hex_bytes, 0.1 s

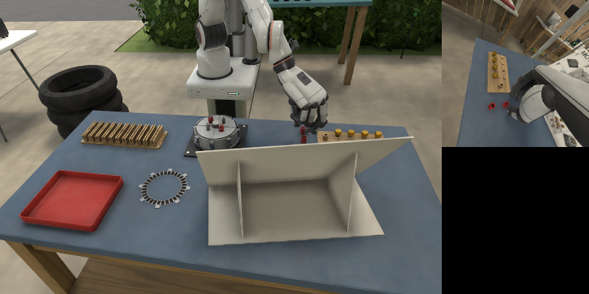R 228 564 773, -2 100 2, 73 2 -68, 24, tips 21 44 177, 34 89 178, 9 89 178, -14 57 94, -31 55 84. Base. Camera 636, -4 64 77, 100 7 0

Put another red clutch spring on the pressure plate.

801800809800800800D22800800800800800800800800800800800800800800800800800800
